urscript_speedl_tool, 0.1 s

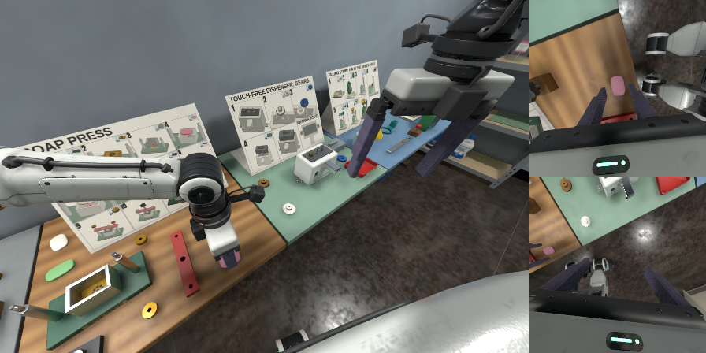R 239 230 257, 0 100 0, 100 0 2, 128. L -93 447 189, 0 100 0, 44 0 -90, 52. Base. Camera 1277, 0 70 72, 100 0 0

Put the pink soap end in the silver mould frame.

speedl(in_tool([0.000, 0.000, 0.000, 0.00, 0.00, 0.00]), a=5) # right
rq_move(0) # right
speedl(in_tool([0.001, 0.000, 0.064, 0.00, 0.00, -0.05]), a=5) # left
rq_move(157) # left
set_base([0.000, 0.000, 0.00])
